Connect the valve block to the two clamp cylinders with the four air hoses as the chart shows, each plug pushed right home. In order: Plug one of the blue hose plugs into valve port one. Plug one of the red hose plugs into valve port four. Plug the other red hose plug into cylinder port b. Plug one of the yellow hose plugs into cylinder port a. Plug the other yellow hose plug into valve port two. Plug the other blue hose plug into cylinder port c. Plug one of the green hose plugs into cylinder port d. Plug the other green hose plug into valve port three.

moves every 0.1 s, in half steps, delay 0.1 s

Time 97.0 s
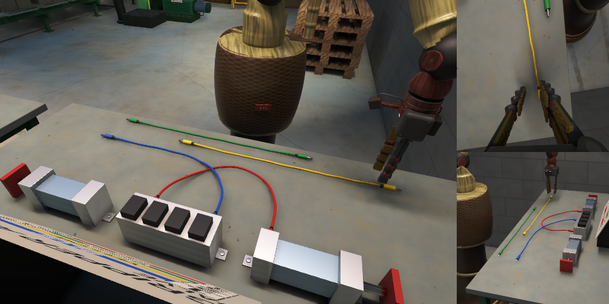C539 R599610372499600500541500591032e568466440

R513514508
R505506507
hold
R500496503500498500500
R498496501
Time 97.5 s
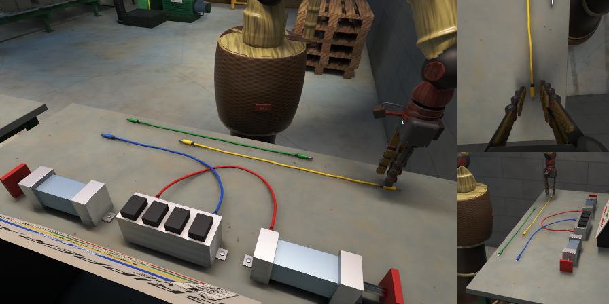C539 R603615374500600500533500594032e571469439

hold
hold
hold
Re505500489
R497496502
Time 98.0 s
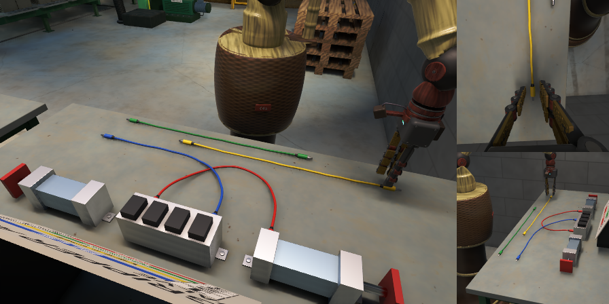C539 R603615374500600500532500595032e571469439

R497496502
hold
hold
R497506502
R498516501500502500491
R498526501
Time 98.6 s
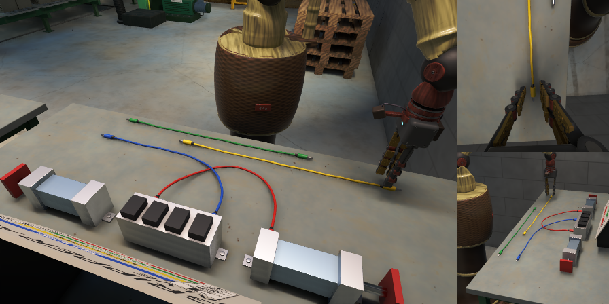C539 R603616374500600500532500595032e571469439

R500528500
R498522501
R498512501
hold
hold
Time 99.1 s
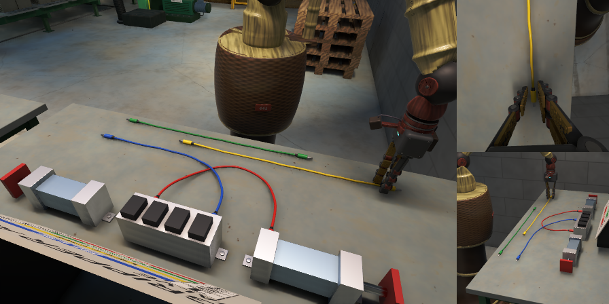C539 R603622373500600501533500594023e573473436

R498496504499500498477
hold
hold
hold
hold
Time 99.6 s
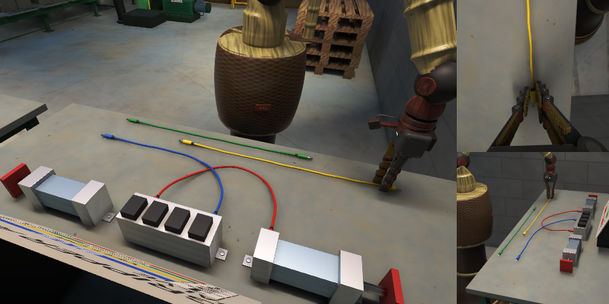C539 R603622373500600500533500594013e573473436

R498496501
hold
hold
R496484501
R492468496500504500500
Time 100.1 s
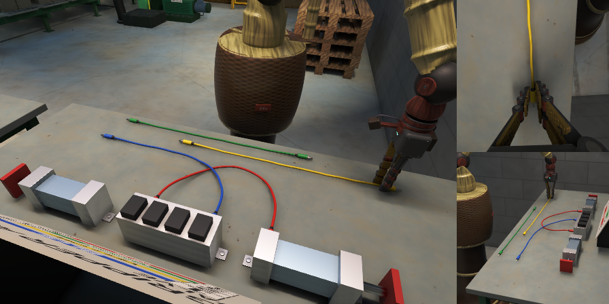C539 R603622373500600500533500594013e573473436

R487448492500522500500
R481438487500540500500
R466434473500552500500
R451442459501560502500
R440462447501562502500
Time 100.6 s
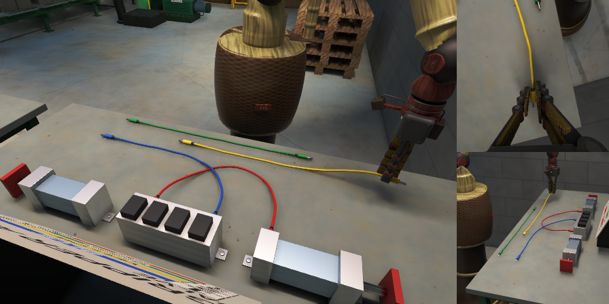C539 R598608368501600500560500580013e568466439

R431482441501564502500
R427494439500564500500
R427496439498564501500
R428496440498562501500
R431496441498562501500
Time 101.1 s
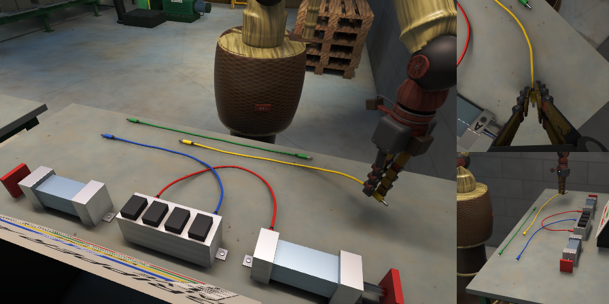C539 R580605352500600500594500533013e558469432

R430498439498562501500
R432504438498562501500
R441512441498558501500
R454524449498550501500
R471530459498532501500
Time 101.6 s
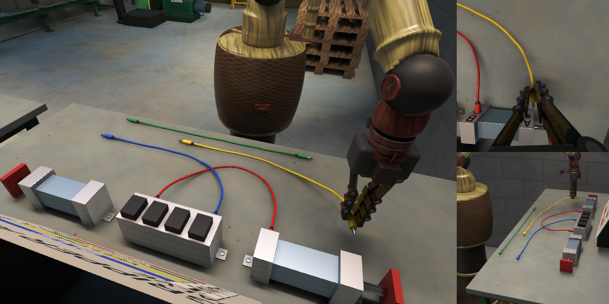C539 R563608336500600501598500478013e549478423

R484530470497514500500
R491520484
R495508493
hold
R498496501500500500500
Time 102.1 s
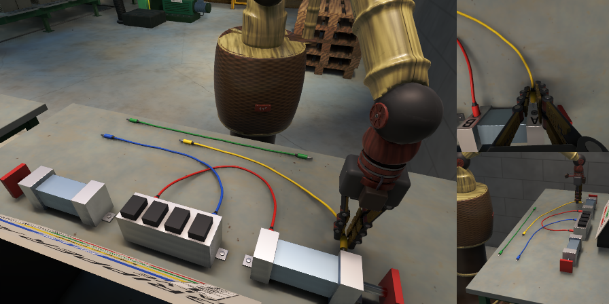C539 R560614330500600500595500468013e547486418

hold
hold
hold
hold
R497496500
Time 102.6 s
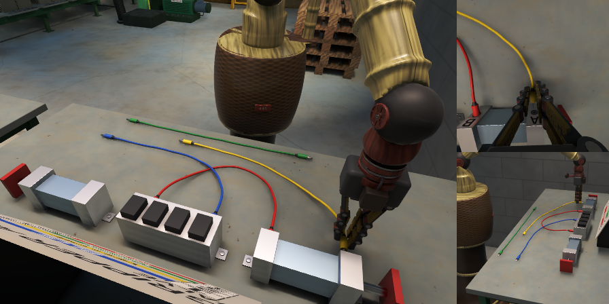C539 R560614329500600500595500468013e547487418

R498496497
R497496492
R497496492
R495496493
R495496493
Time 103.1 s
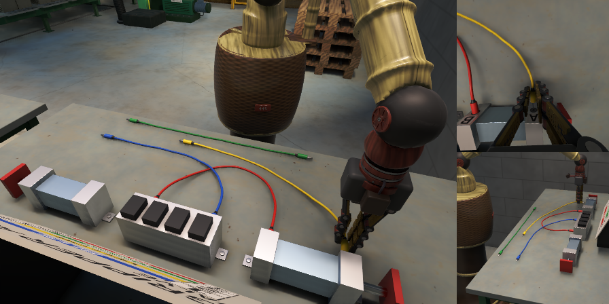C539 R559614327500600500595500468013e547488417

R495496493
R497496495
R495496493
R495496493
hold
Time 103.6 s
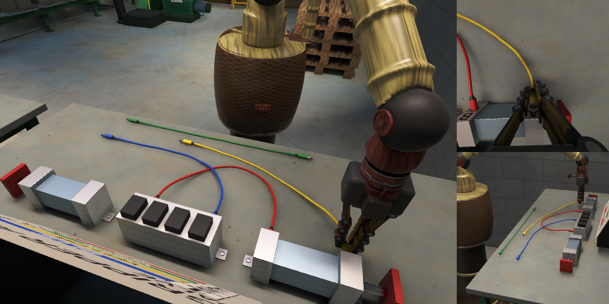C539 R559614325500600500595500468013e547490416

hold
hold
R496494498
R494494495
R493494490
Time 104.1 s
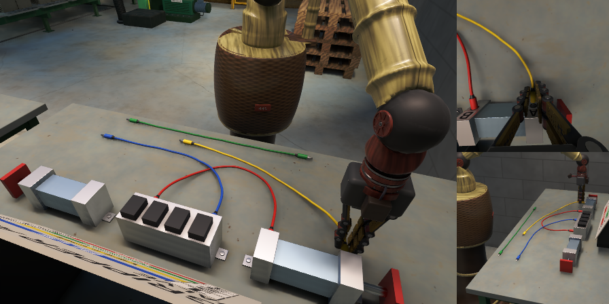C539 R558614325500600500595500468013e547491416

R492494489
R492492486
R492492489
R492490486
R490490483
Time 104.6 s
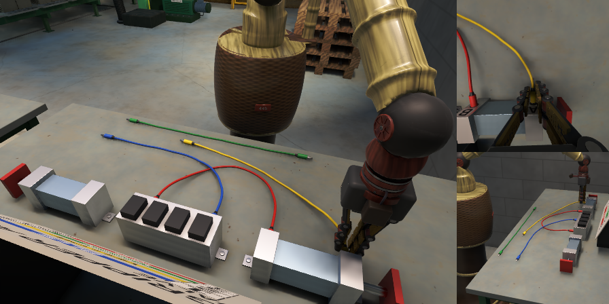C539 R558613323500600501595500468013e546493414

R489490478
R488488476
R489488478
hold
R492488481
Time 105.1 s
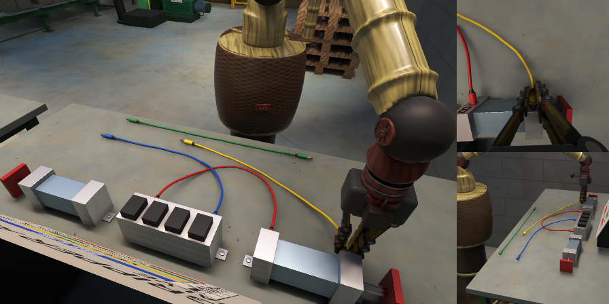C539 R557613322500600503595500469013e546496413

hold
hold
R494492492
R497494502
R499496506
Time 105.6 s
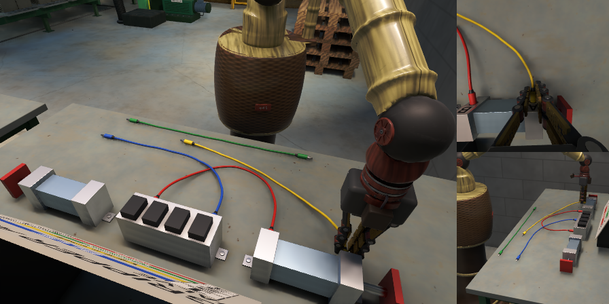C539 R557614322501600502595500469013e546496413

R499496508
R499496508
hold
hold
R498494504
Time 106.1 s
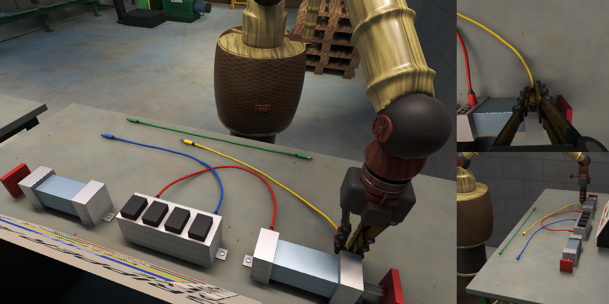C539 R557614322500600500595500469012e546492415

R496492501500500500520
hold
R497492500
hold
hold
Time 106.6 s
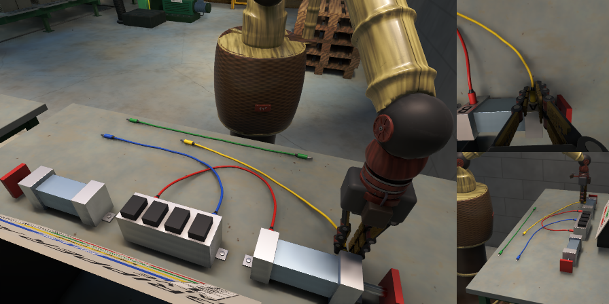C539 R557613322500600500595500469018e546493414

hold
hold
hold
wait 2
R499484506
R500470510500502500500
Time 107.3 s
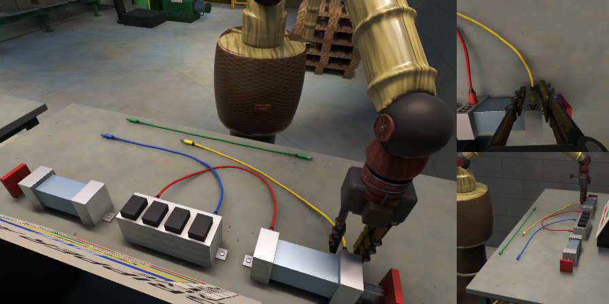C539 R557613322500600500595500469033e546493414

R506458533500508500500
R506458560500514500500
R479468581500526500500
R445480593500538500500
R422494594502542499500
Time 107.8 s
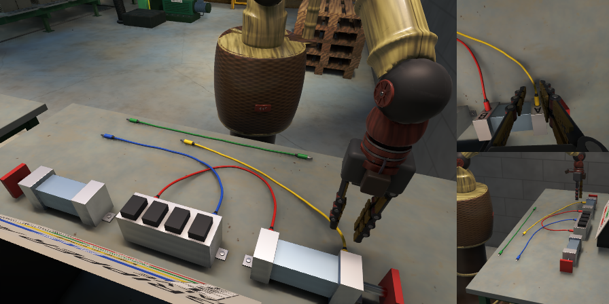C539 R557605332500600499591500458033e546479422

R413498588502540499500
R412500587503540500500
R414498586503540500500
R415496587503540500500
R412498587501542502500
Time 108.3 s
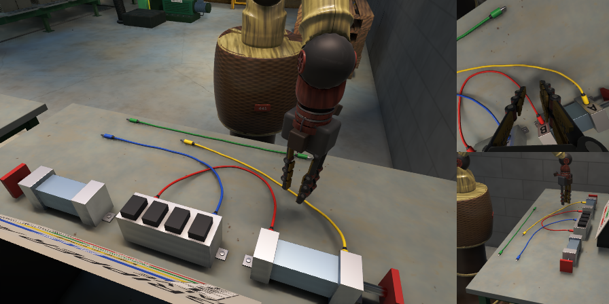C539 R536605356500600499569499428033e534463433

R412498587501542502500
R412498587503540500500
R412498587503540500500
R414498586501542502500
R414500586501542502500
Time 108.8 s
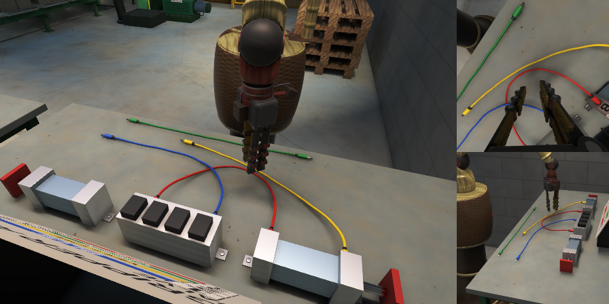C539 R513605378501600499538499407033e522455445

R414498586501540502500
R414498586503540500500
R415498585501540502500
R417502583501540502500
R422508580501538502500
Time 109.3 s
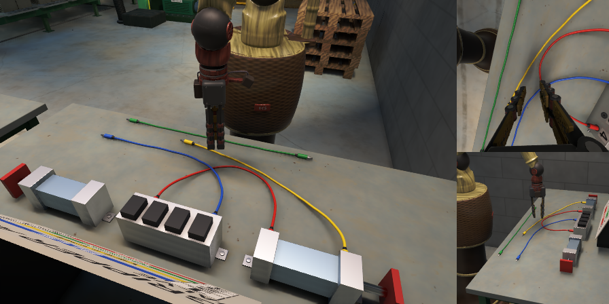C539 R490606401501600499501499400033e510449456

R433518567501534502500
R446528555504530502500
R463530538504522502500
R476526522501514502500
R488516511500508503500
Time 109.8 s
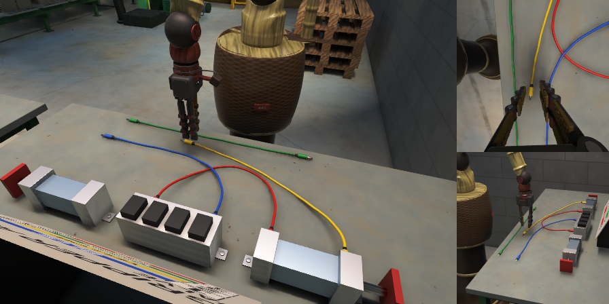C539 R473612417501600500472500404033e499451461

R496506508
hold
hold
hold
hold
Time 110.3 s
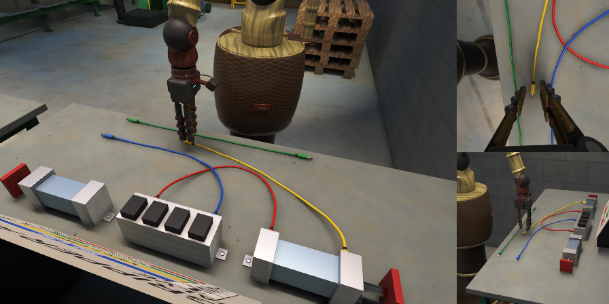C539 R472614419500600500468500405033e497452460

hold
R503498500
R506498501
hold
hold
hold
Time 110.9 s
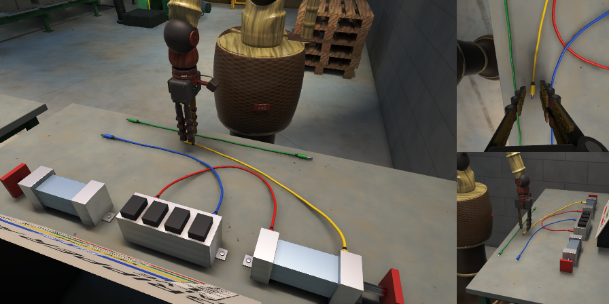C539 R472615419500600500468500405033e498452460

R506502501500506500500
R509510499500514500491
R509524499500514500500
R507532500500512500500
R504528502
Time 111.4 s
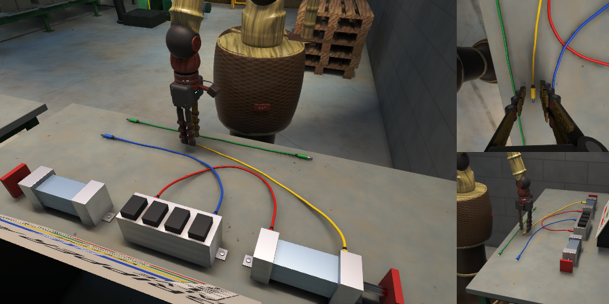C539 R473619418500600501461501408031e497454458

R501516502
R501504502
hold
hold
R502496503500500500477
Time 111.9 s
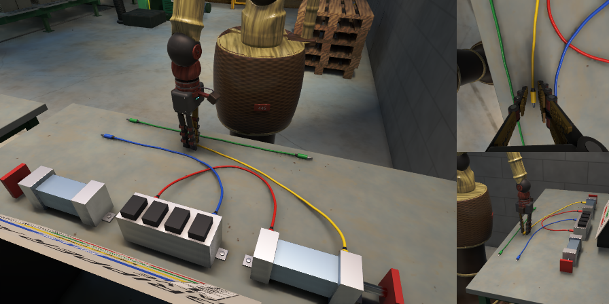C539 R473622418500600500459500409024e496458455

hold
hold
hold
hold
hold
hold
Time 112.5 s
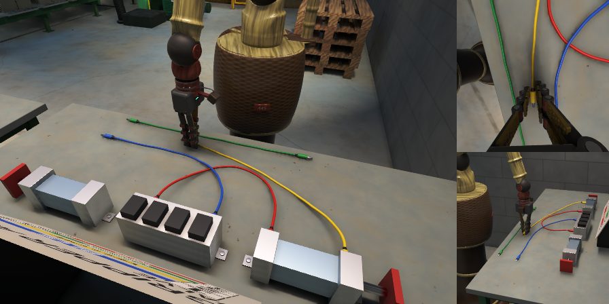C539 R473622418500600501459501409014e496458455

hold
hold
hold
hold
hold
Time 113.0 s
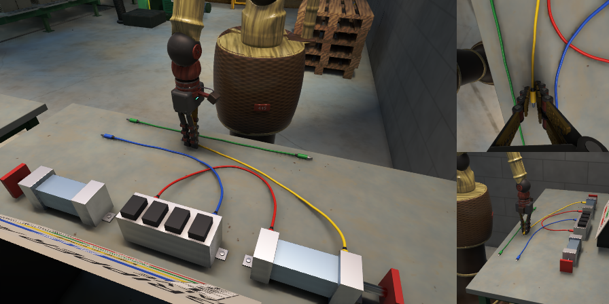C539 R473622418500600501459501409012e496458455

R503486498
R503472493498496501500
R505454489498480501500
R506442484500464500500
R509436467502450499500
R514442451502444499500
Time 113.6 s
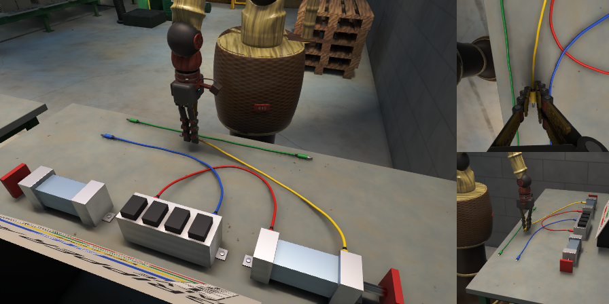C539 R474614416499600499472499404012e499452459

R517458431500442500500
R521476422500440500500
R521490419499440498500
R521496419499440498500
R519496420499440498500
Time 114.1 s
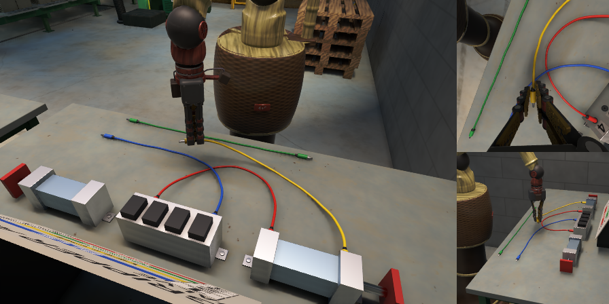C539 R478605398499600501525501403012e505452454

R519496420497440500500
R521498419497442500500
R521498419497442500500
R519500420499442498500
R517502420497442500500
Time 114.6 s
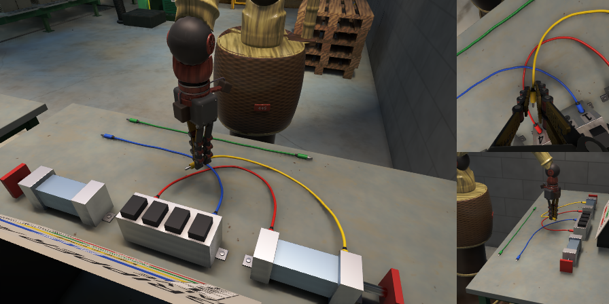C539 R483605376500600501572501430012e507459443

R512514428497446500500
R503524439497454500500
R498530455497470500500
R494528470
R494518485498498501500
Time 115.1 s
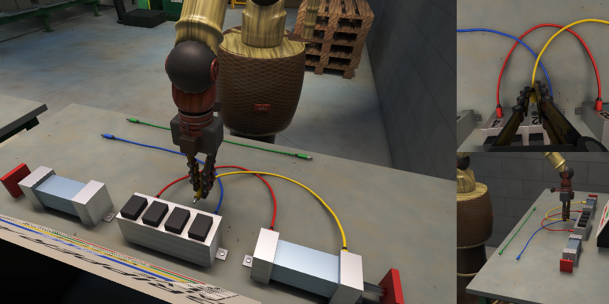C539 R485611357500600501594500467012e508470432

R498508494
hold
hold
hold
R499496498
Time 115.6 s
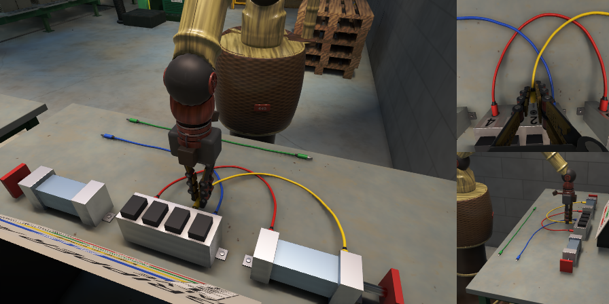C539 R484614355500600500595500468012e507474430

R498496494
R500496493
R500496493
R498496494
R498496494
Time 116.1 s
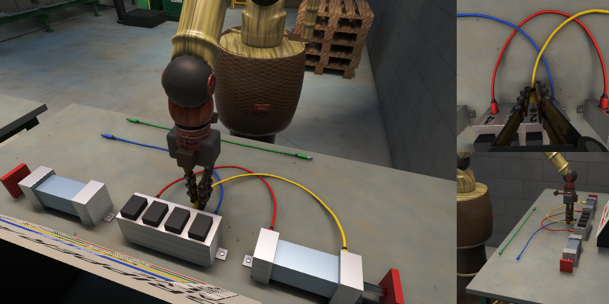C539 R484614353500600500595500468012e507475429

R498496494
R500496493
R498496494
R498496494
hold
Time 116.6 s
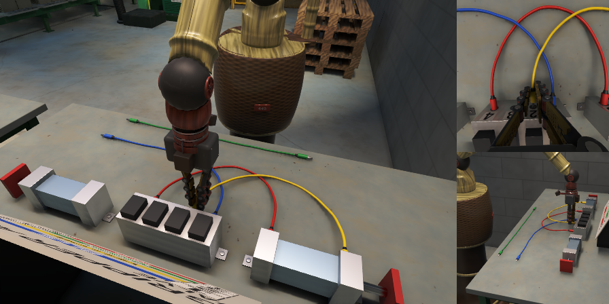C539 R483614351500600500595500468012e506476428

hold
R500496500
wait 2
R498494497
R496494491
R495494489
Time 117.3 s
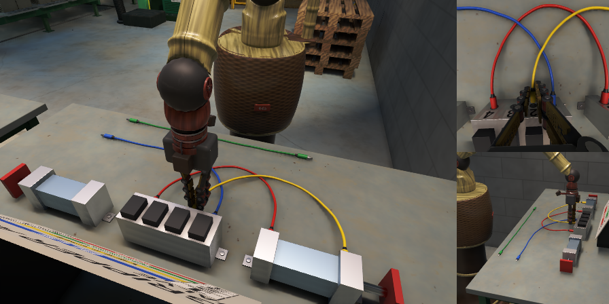C539 R483614350500600501595500468012e506477428

R494494487
R494492487
R494492485
R493492483
R492490479
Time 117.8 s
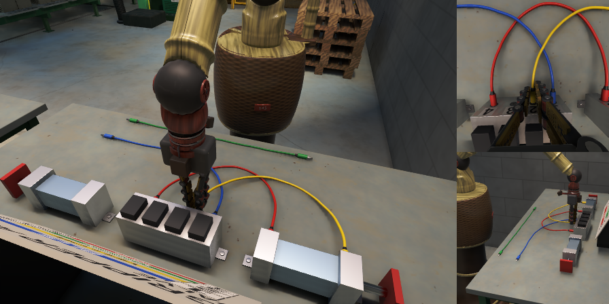C539 R482614349501600502595500468012e506479426

R490490475494500502500
R490490473
R492488479
Re500500490
hold
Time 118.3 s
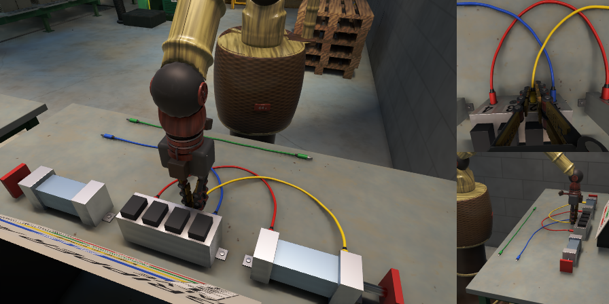C539 R482614347501600503595500468012e505481425

hold
hold
R496492491
R500496500
R501498504
R503498508
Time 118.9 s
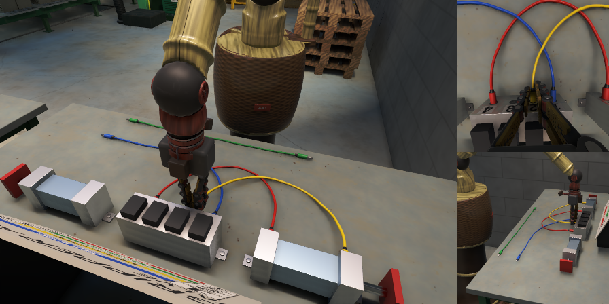C539 R482614347500600501595500468012e505479425

hold
hold
hold
R501494502
R500494500500500500520
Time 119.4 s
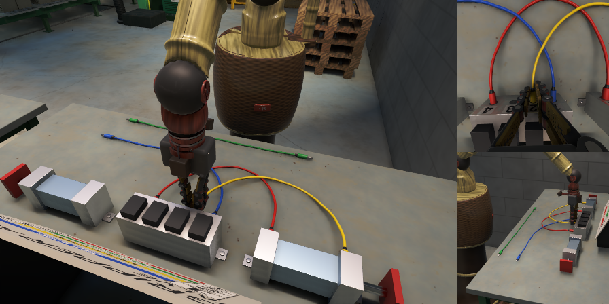C539 R482614347500600499595500468012e506478427

R499494498
R499494498500500500500
hold
hold
hold
